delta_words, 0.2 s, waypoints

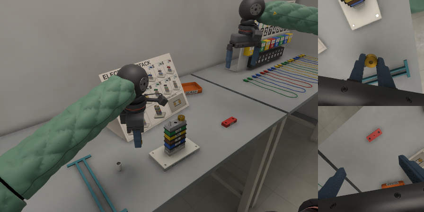R 338 279 815, 0 100 0, -96 0 -26, 110. L -74 422 503, 1 100 0, 6 0 -100, 24. Camera 561, -1 51 86, 100 2 0

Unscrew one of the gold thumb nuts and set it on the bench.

R right 0 L left 9 down 49 near 6 cw 10 close 24
